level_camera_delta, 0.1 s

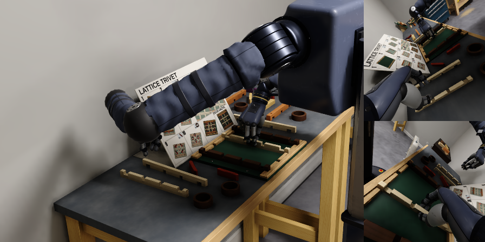R 212 831 1726, -3 100 2, -60 0 -80, 8, tips 15 35 125, 23 58 125, 6 58 125, -10 43 56, -21 42 51. L -144 734 1501, 0 100 0, -58 0 -82, 26, tips 15 -27 124, 24 -68 125, 6 -67 125, -10 -40 66, -21 -39 60. Base. Camera 866, -2 39 92, 100 6 0

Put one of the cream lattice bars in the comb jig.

R500501500500500500492t501500500i500499500m500499500r500500500l500500500 L500500500500500500499t500500500i500500500m500500500r500500500l500500500 B500500500
